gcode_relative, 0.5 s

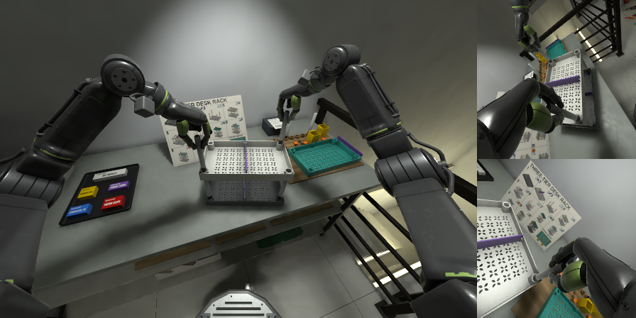R 626 -170 309, -1 1 -100, 80 60 0, 8, tips 15 35 124, 24 57 125, 5 59 125, -10 43 56, -22 42 51. L 474 118 309, 0 -1 -100, -47 88 -1, 7, tips 14 -36 123, 24 -57 125, 5 -60 125, -10 -43 56, -22 -42 51. Base. Head 0 43. Camera 108 0 595, 73 0 -68, 0 -100 0

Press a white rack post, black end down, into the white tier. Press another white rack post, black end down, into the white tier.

T1 G91 G1 X-0.9 Y0.3 Z-1.4 A0.0 B0.0 C0.0 S0.0
T1 M100 (thumb) 0.4 -1.7 1.2
T1 M100 (index) 0.3 1.5 0.2
T1 M100 (middle) -0.2 2.4 1.5
T2 G91 G1 X-1.1 Y0.3 Z-0.9 A0.0 B0.0 C0.0 S0.0
T2 M100 (thumb) -0.2 2.3 1.5
